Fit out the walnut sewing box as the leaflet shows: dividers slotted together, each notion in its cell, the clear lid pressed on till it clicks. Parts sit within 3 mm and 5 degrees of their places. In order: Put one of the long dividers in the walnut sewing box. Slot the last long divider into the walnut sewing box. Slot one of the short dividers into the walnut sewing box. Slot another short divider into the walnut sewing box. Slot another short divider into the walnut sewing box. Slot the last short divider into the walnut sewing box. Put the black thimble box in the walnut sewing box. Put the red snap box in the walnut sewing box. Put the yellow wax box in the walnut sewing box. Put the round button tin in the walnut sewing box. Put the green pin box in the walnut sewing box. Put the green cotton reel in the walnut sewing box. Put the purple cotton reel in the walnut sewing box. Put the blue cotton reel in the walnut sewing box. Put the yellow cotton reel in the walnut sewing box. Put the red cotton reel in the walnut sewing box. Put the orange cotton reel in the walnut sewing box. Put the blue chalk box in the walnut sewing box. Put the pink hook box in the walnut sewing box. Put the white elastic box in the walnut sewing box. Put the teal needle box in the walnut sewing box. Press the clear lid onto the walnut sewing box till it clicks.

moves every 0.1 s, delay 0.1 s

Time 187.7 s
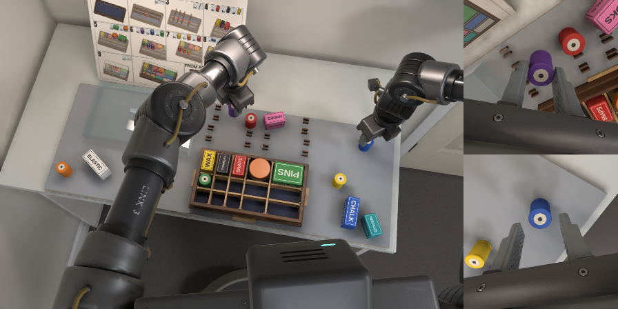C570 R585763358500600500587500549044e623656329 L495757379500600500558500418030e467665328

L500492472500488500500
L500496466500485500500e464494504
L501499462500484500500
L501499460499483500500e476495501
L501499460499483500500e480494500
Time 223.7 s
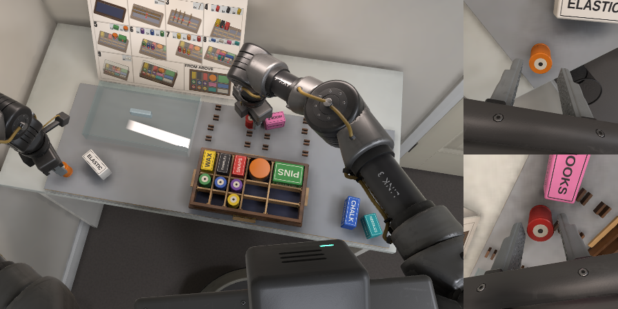C570 R507770376500600500557500418041e542674332 L381762341500600500558500418044e370657292

hold
R500500499500500500505
R500500499500500500505
R501500500500500500505
R501499500500500500505
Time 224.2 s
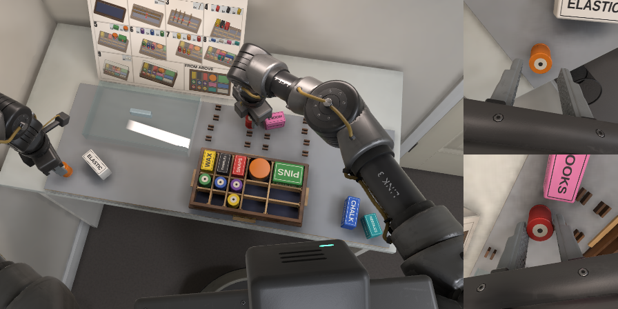C570 R507770376500600500557500418031e542674332 L381762341500600500558500418044e370657292

R500500500500500500505
R500500500
hold
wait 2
R500497500
R500494500
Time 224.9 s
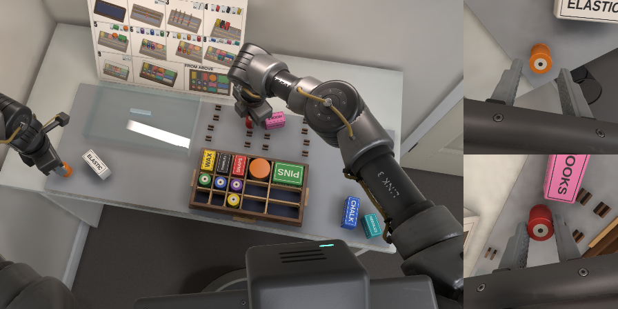C570 R507770376500600500557500418030e542674332 L381762341500600500558500418044e370657292

R500489500
R500485500
R501480500
R501478500
R500477498500499500500
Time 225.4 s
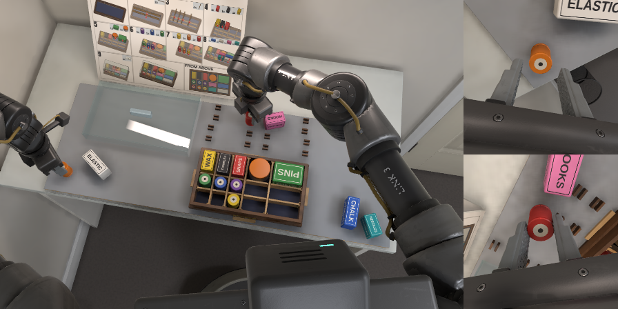C570 R507764376500600500557500418030e545669334 L381762341500600500558500418044e370657292

R498480495500498500500
R494483489500496500500
R489488482500493500500e505485502
R485493474500489500500
R482496469499487500500
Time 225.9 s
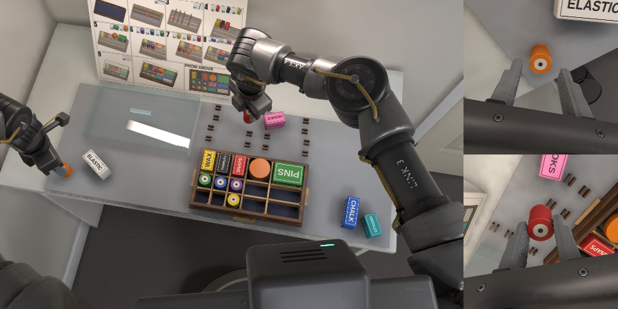C570 R504754372500600500562500422030e549661337 L382762341500600500558500418044e370657292

R480498466499486500500
R480499465500486500500
R480501465500486500500
R479501465500486500500
R478500464499485500500
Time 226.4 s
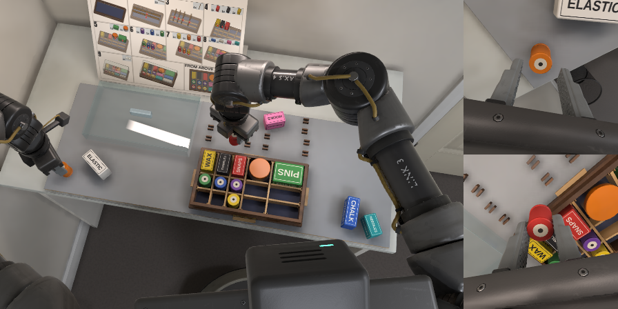C570 R494753355500600500579500439030e547659336 L381762341500600500558500418044e370657292

R479500464500485500500
R479500464500485500500
R480500465500486500500
R479500465499486500500
R480501465499486500500
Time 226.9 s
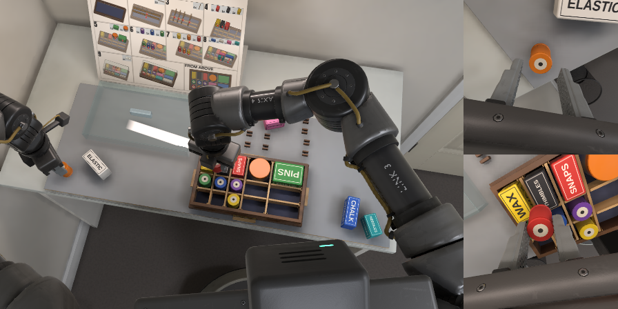C570 R483754336500600500593500462030e538659333 L381762341500600500558500418044e370657292

R483503470500487500500
R486504476500490500500e483500491
R491507484500494500500
R495510491500496500500
R498511496
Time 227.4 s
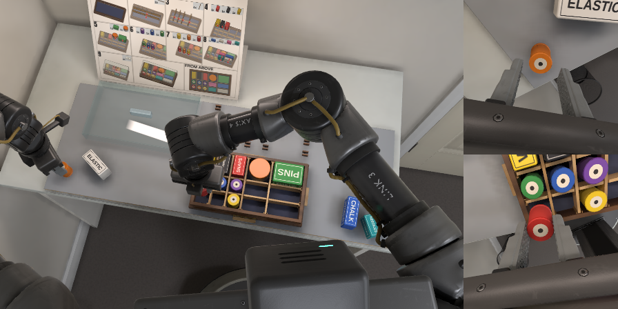C570 R475755322500600500598500481030e529659328 L381762341500600500558500418044e370657292

R499510499
R500507500
R500504500
R500502500
hold
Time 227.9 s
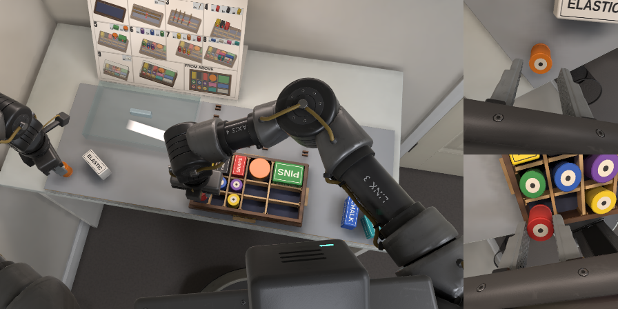C570 R474760321500600500599500483030e528663327 L381762341500600500558500418044e370657292

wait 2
R501500500
R501501500
R501503500
R500505500
R501506500
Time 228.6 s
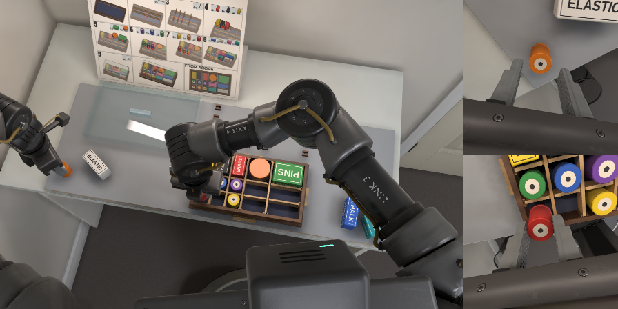C570 R474761321500600500599500483030e528663327 L381762341500600500558500418044e370657292

R501507500
R501508500
R500508500
R500508500
R500508500
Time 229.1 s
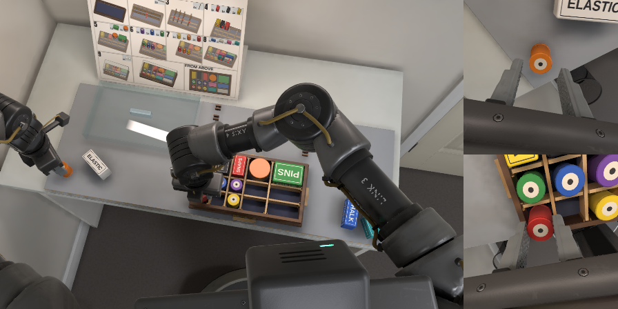C570 R475765321500600500599500483030e528666327 L381762341500600500558500418044e370657292

R500507500e502511499
R500505500
R500504500
R500502500
R500501499
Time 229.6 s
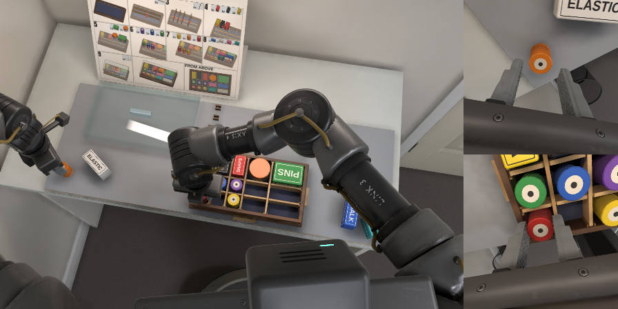C570 R474768321500600500599500483030e528670326 L381762341500600500558500418044e370657292

hold
hold
hold
R500500500500500500515
R500500500500500500510
hold
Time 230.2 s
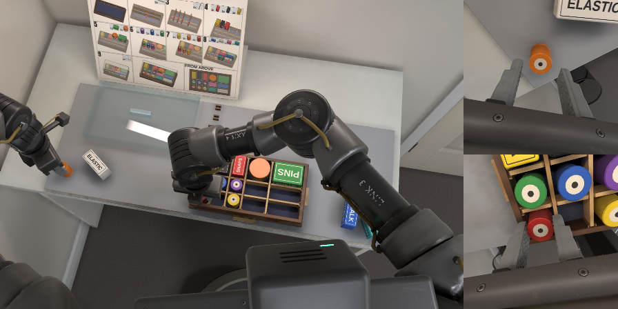C570 R474768321500600500599500483030e527670326 L381762341500600500558500418044e370657292

hold
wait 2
R501498500
R501495500
R501490500
R501486500
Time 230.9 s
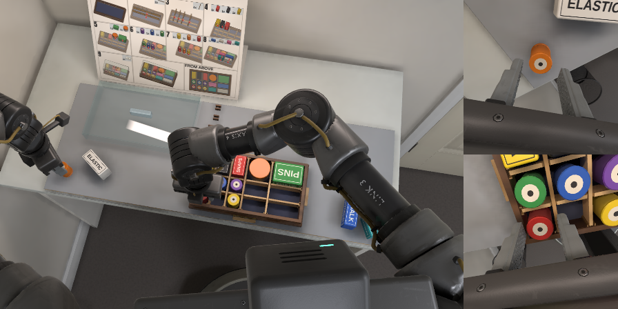C570 R474767321500600500599500483040e528670326 L381762341500600500558500418044e370657292

R502483500
R504482499500498500503
R511485499500495500500
R519489498500491500507
R528494497500487500500
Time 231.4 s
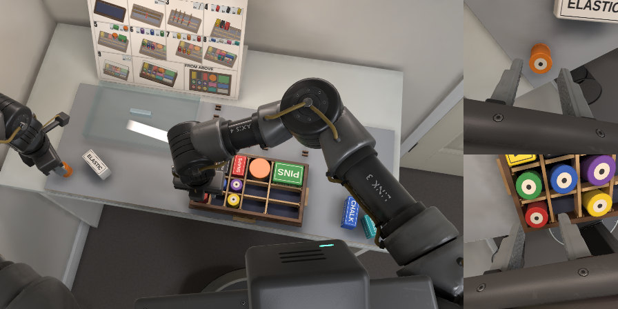C570 R476759321500600500599500486043e531664329 L381762341500600500558500418044e370657292

R534497496500484500504
R539500496499483500500 L501499500
R541500496499482500504
R541500495500482500500
R540500495500482500505 L500500500
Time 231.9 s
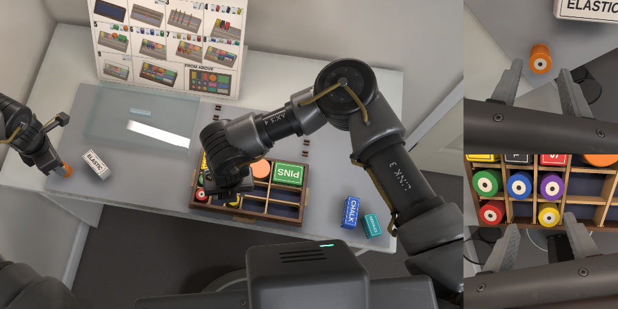C570 R494758319500600500599500514055e546661336 L382762341500600500558500418044e370657292

R540501495500482499500
R540501496500482499504
R541501496500482500500
R541501495499482500504
R541501495499482500500
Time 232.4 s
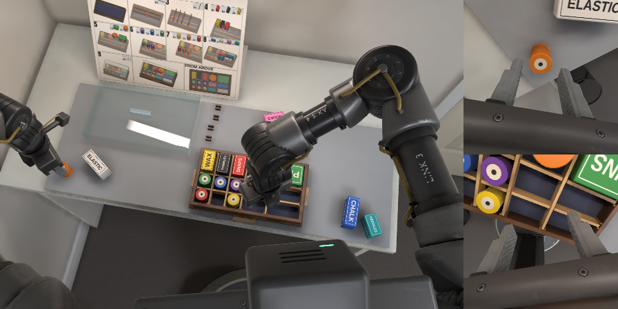C570 R515758317500600501589500545064e562659340 L381762341500600500558500418044e370657292

R541501495500482500505
R540500495500482500500
R540500495500481499504e533495500
R539500496500482499500
R539501496500482500504
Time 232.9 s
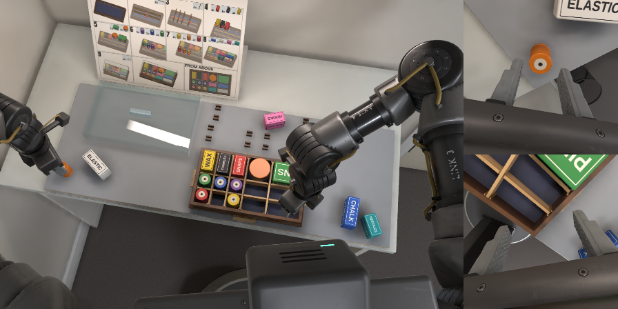C570 R536758314500600500570500572077e581658341 L382762341500600500558500418044e370656292

R540501495500482500500
R541501495500482500504
R541501496500482500500
R540501496500482500503
R534503496500484499500
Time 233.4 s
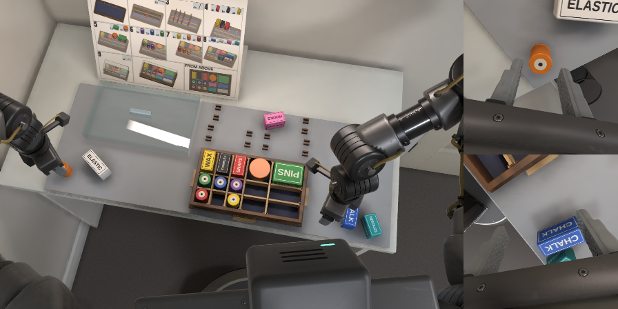C570 R557759312500600500543500590085e603658337 L382762341500600500558500418044e370656292

R527505496500487499500
R518506497500491500500e525510489
R511506499500495500500e519513490
R505506500
R502504500500500500504e505509496
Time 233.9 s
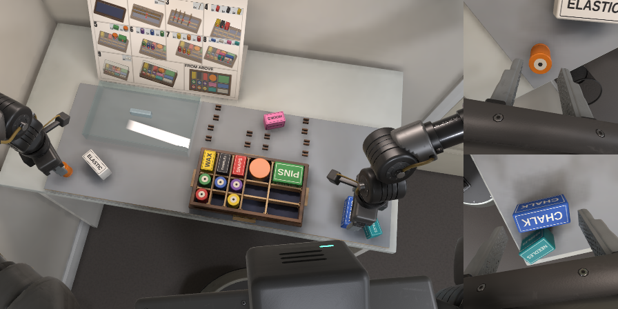C570 R569761310500600500524500597088e619662331 L382762341500600500558500418044e370657292

hold
hold
hold
R500500500500500500497
hold
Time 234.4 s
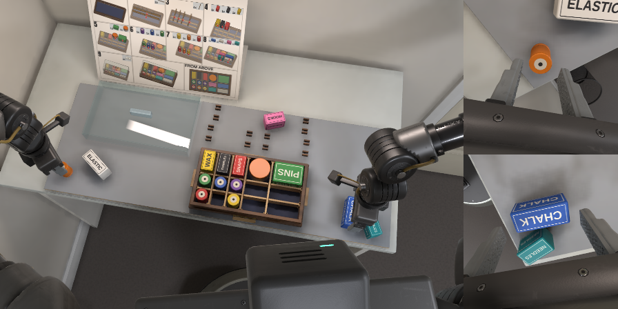C570 R570762311500600500523500597092e620664330 L382762341500600500558500418044e370657292

hold
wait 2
R500500500 L500501500
L500503500
L500506500
L500508500
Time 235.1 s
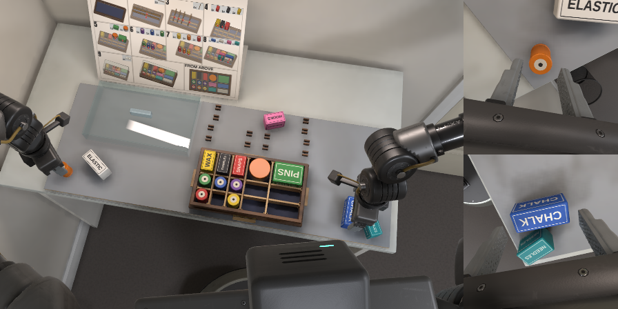C570 R570762311500600500523500597089e620664330 L382763341500600500558500418044e370657292

L500509499
L499509499
L499509500
L500508500
L501507500
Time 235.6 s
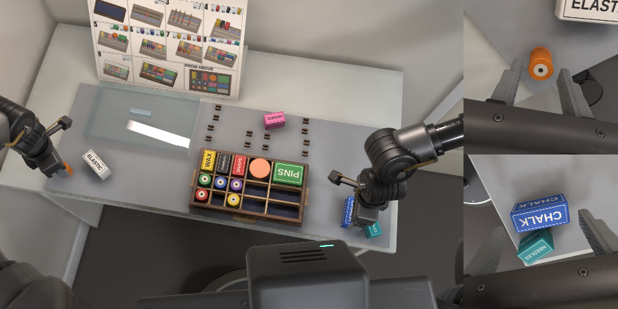C570 R570762311500600500523500597089e620664330 L381767341500600500558500418044e371660293

L501505500
hold
hold
L500500500
hold
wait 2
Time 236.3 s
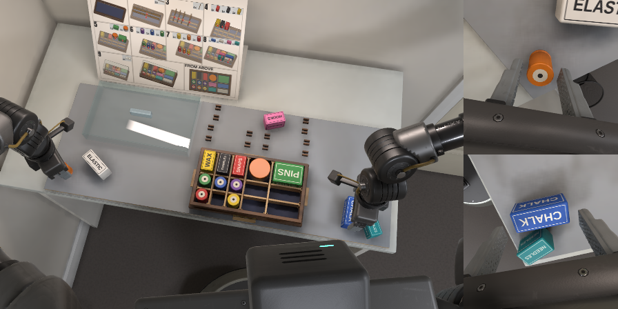C570 R570762311500600500523500597089e620664330 L381770341500600500558500418044e372661294

L500500500500500500496
hold
L500500500500500500496
L500499500500500500496
hold
L500500500500500500496
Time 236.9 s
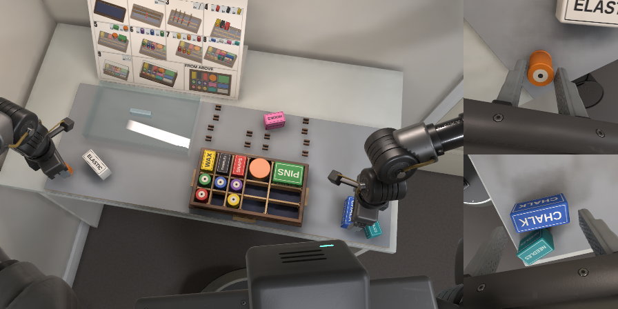C570 R570762311500600500523500597089e620664330 L381770341500600500558500418036e372661294

hold
L500500500500500500496
hold
L500499500500500500496
hold
L500500499500500500496
hold
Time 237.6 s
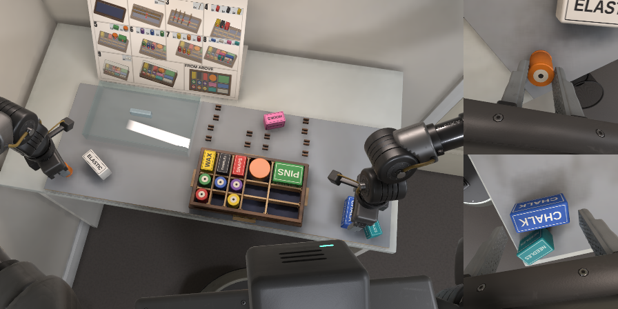C570 R570762311500600500523500597089e620664330 L381769341500600500558500418030e372661294

hold
hold
L500497500
L500494500
L500489500
L501485500
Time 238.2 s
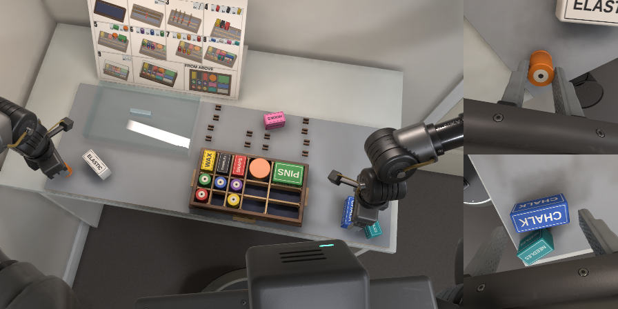C570 R570762311500600500523500597089e620664330 L381768341500600500558500418030e371661293

L500481500
L500478500
L501478499
L505479499
L512484498
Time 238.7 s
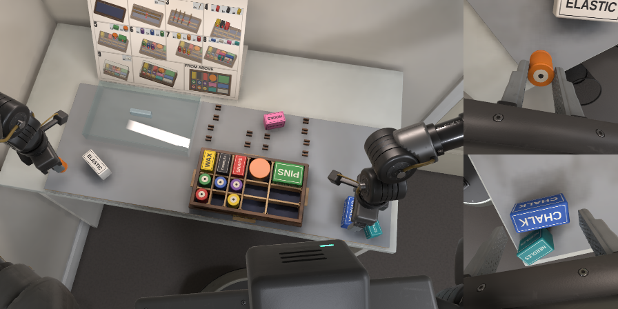C570 R570762311500600500523500597089e620664330 L381759341500600500558500418030e369655291

L519488496
L529493494
L536498492
L539500492e507498510
L540500493
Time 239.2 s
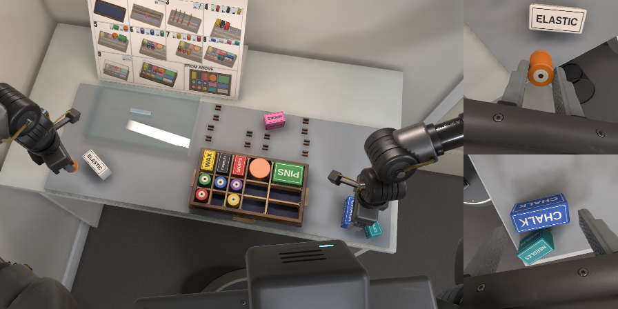C570 R570762311500600500523500597089e620664330 L393753338500600500558500418030e370653292

L540500492
L540501491
L540500491500500499500
L540500492
L541500492
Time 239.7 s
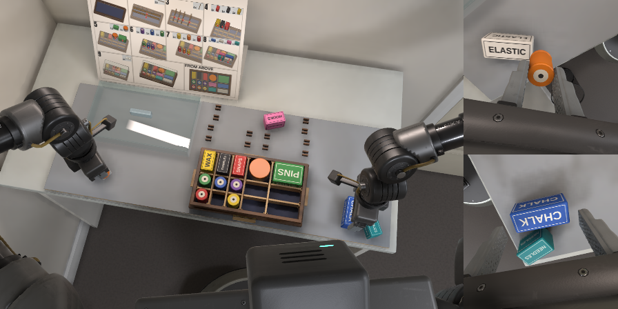C570 R570762311500600500523500597089e620664330 L414754334500600500558500418030e375653299

L541500492e521500521
L541500492
L540499492
L540500491
L540500492
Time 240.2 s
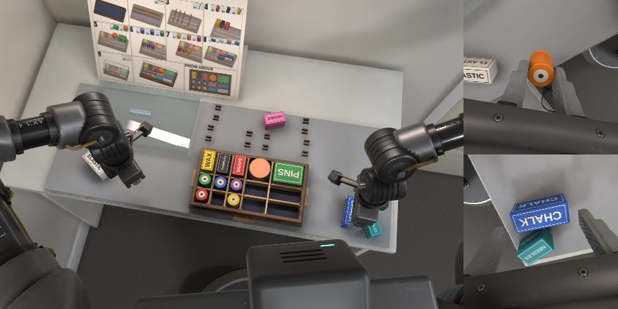C570 R570762311500600500524500597089e620664330 L435754330500600500558500418030e386654309

L539500491
R500500500 L539500492
L540499492e535502520
L541499492
L540499492
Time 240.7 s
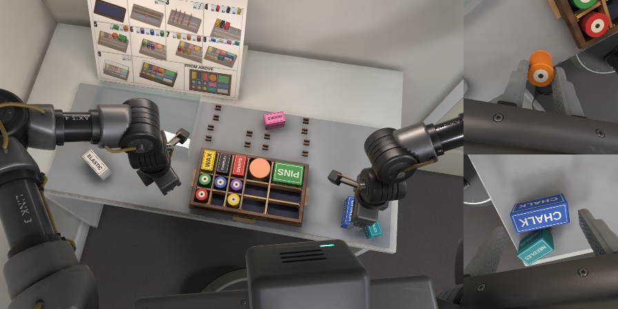C570 R570762311500600500523500597089e620664330 L455754326500600500558500418030e402656320

L539500491
L539500491
L538500491
L534502493e536501510
L527504495
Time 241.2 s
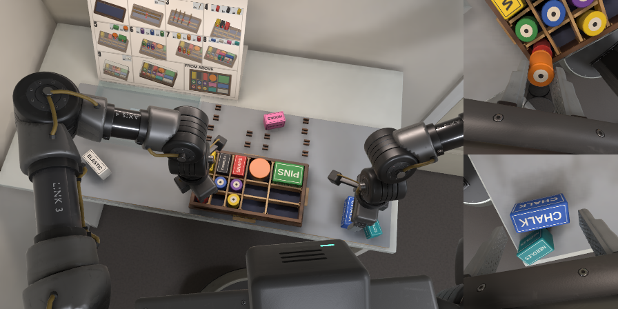C570 R570762311500600500523500597089e620664330 L476754321500600500558500418030e421658328

L518507497
L510510498
L504511499
L501510499
L500507499
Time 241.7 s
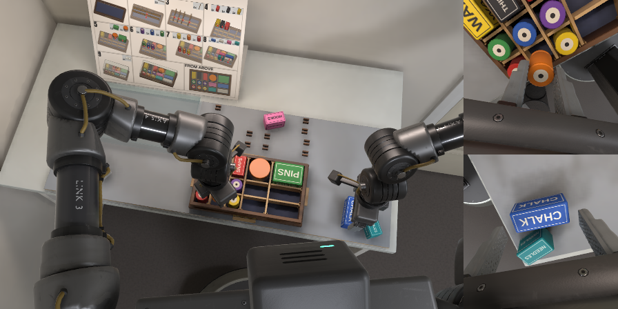C570 R570762311500600500523500597089e620664330 L485758320500600500558500418030e431661330

L500504500
L500502500
hold
hold
hold
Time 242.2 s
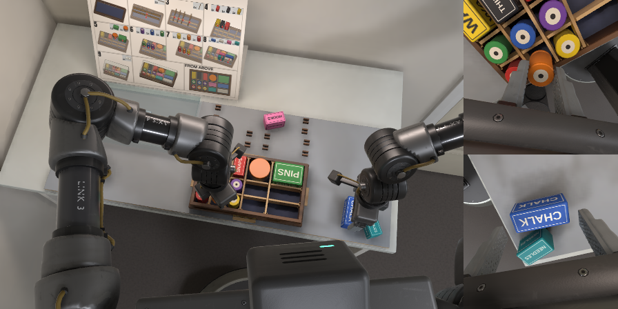C570 R570762311500600500523500597089e620664330 L485760320500600500558500418030e431663330

L499500500
L499501500
L499503500
L500505500
L500506500
L500507500
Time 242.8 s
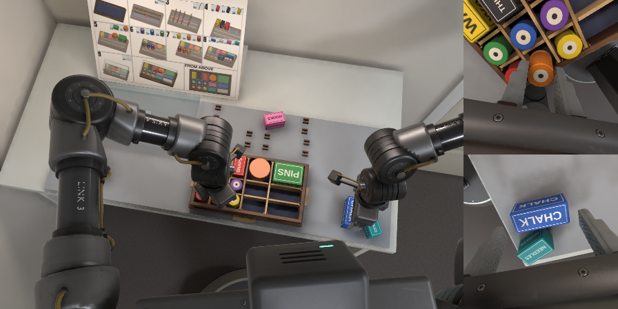C570 R570762311500600500523500597089e620664330 L484761320500600500558499418030e431664329

L500508500
L500509500
L500509500
L500509500
L500507500
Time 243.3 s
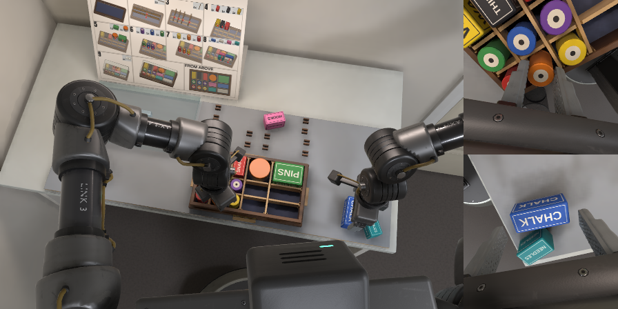C570 R570762311500600500523500597089e620664330 L484766320500600500558500418030e431668329

L500505500
L500504500
hold
L500501499
hold
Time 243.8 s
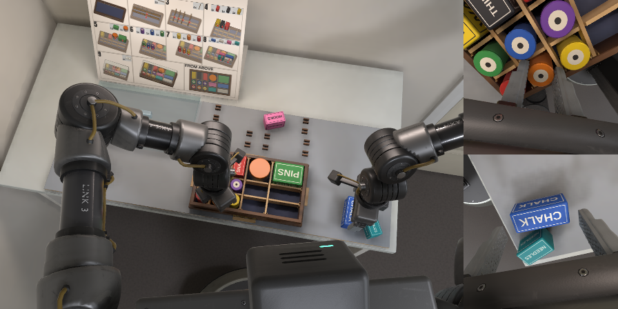C570 R570762311500600500523500597089e620664330 L484768320500600500558500418030e431670329

hold
L500500500500500500515
L500500500500500500506
hold
hold
hold
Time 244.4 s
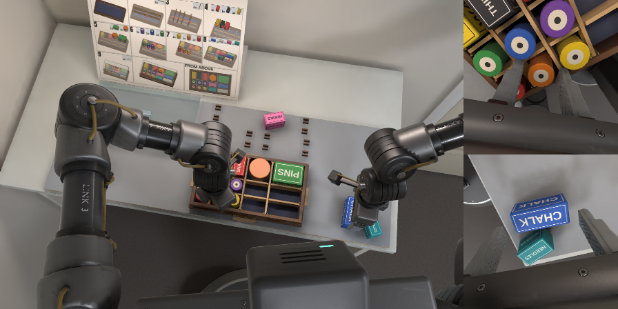C570 R570762311500600500523500597089e620664330 L484768320500600500558500418036e431670329

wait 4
L500498500
L500496500
L500494500
L500493500
L500491500
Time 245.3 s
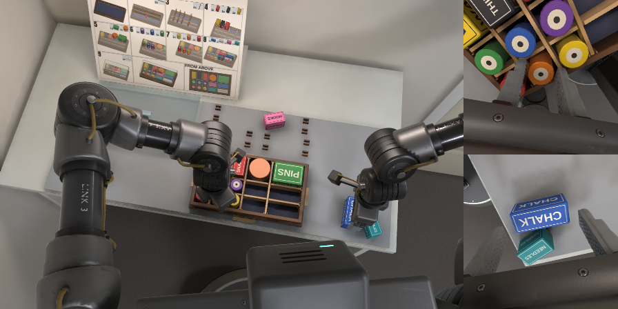C570 R570762311500600500523500597089e620664330 L484767320500600500558500418036e431669329

L500489500
L499487500500500500504
L497485501
L493484502500500500505
L485487504
